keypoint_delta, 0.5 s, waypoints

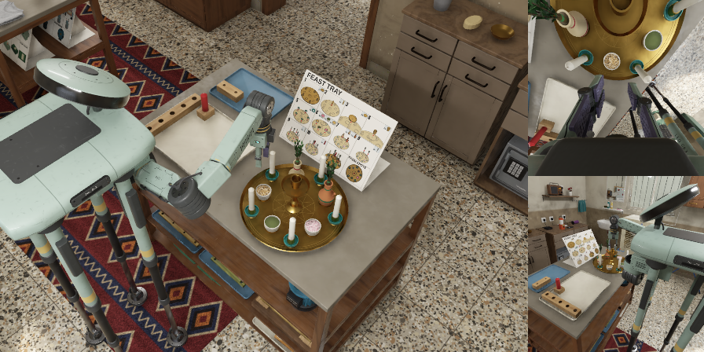R -4 1343 1172, 0 100 -1, -24 0 -97, 39. Base. Camera 2377, 0 78 63, 100 -1 0

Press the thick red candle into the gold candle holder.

R408503672498499502498500502 B500500500
